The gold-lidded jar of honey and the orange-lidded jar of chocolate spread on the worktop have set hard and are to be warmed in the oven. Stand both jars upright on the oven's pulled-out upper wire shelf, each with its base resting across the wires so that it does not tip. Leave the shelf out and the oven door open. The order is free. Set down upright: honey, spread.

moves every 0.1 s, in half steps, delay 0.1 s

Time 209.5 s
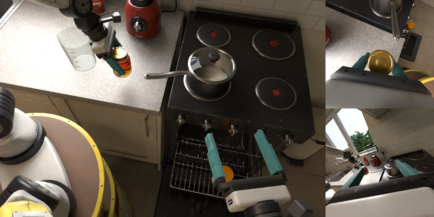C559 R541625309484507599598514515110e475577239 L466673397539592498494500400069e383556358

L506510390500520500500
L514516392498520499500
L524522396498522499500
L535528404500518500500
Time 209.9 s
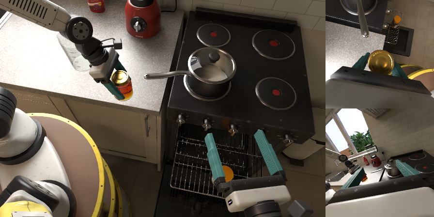C559 R541625309485507599598514514110e475577239 L469677373539592492478500402069e380555355

L545536411500512500500
L556542422498506499500
L565548434
L573550444498498499500
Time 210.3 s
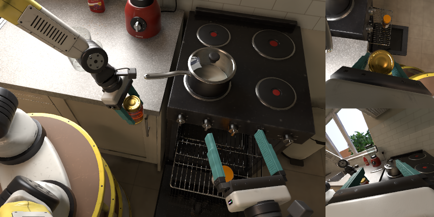C559 R541625309485507599598514514110e475577239 L481686354538592489470500404069e395556354

L576554454500496500500
L580554462500494500500
L581556463498494499500
L580558464
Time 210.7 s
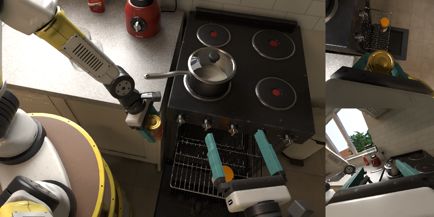C559 R541625309485507599598514514110e474577239 L498699344538592490473500404069e418563351

L577562469501496498500
L576566471501494498500
L573572474500494497500
L567578479
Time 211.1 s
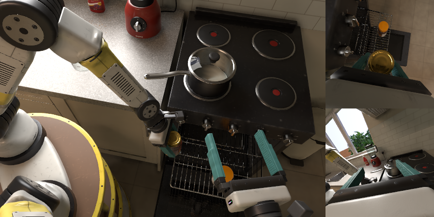C559 R541625309485507599598514514110e474576239 L516714336538592491476500403069e439575345

L562582483498496499500
L557586487500494500500
L551590490501494498500
L546592494
